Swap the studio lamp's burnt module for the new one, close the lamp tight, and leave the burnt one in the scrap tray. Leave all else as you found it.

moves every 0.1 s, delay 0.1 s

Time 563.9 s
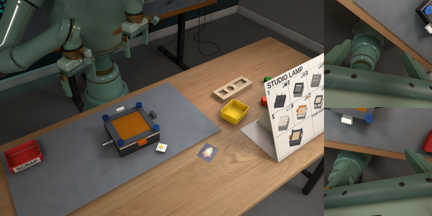C543 R428652442500600500445500417110e363627443 L475649497501600500445500416110e524599549

hold
B500499495
B500495481
B499490463
B498486448
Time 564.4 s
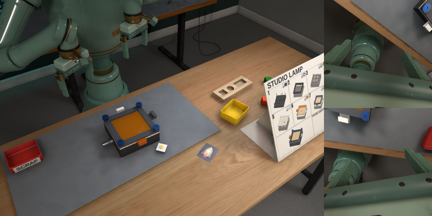C543 R424652441499600500442500419110e360627444 L472649495500600499442500419110e523599546

B498483438
B498482436
B498484439
B498486449
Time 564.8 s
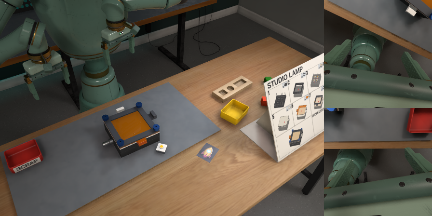C543 R401652436500600501428500430110e339627451 L457649481501600500429500430110e518599524

B499490464
B500495483
hold
R502499501
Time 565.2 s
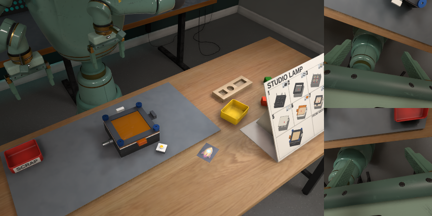C543 R389652436500600501423500437110e327627457 L449649475501600500423500437110e512599511

hold
hold
hold
R500500500
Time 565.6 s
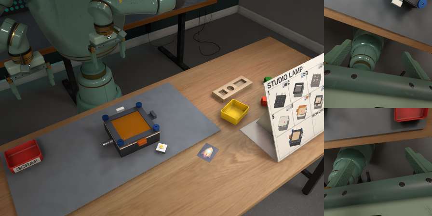C543 R389652436500600501423500437110e327627457 L450649475501600499423500436110e512599511

R500501498499500501500
R500502495497500501500
R499503491495500502500
R498504488493501502500
